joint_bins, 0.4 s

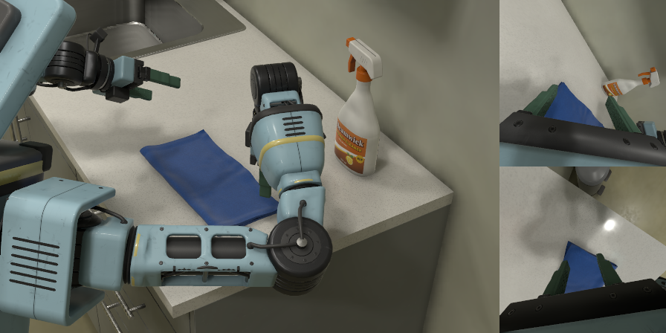R joints 91 77 -40 107 91 -114 -60, 429 -469 93, 1 0 -100, -100 4 -1, 51. L joints 122 2 -84 87 -130 51 -84, 577 -204 154, 58 -64 -50, -30 -74 60, 90. Torso joints 379. Camera -677 -712 1007, 76 19 -61, 26 -97 1

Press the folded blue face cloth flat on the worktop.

197 139 73 142 156 123 146 185 126 128 127 128 127 127 129 208 131
